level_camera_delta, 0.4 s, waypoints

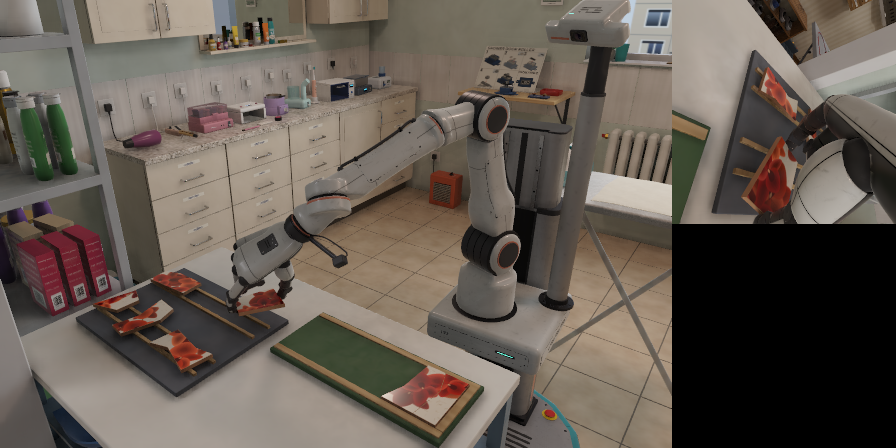R -186 610 963, -20 90 38, -89 -1 -46, 63, tips 21 9 178, 21 123 179, 9 64 90, -14 60 80, -31 59 73. Base. Camera 686, -1 41 91, 100 2 0

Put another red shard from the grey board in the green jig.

R590497448501544500485t501523499i501479499m500500499r500502499l501500500 B500500500
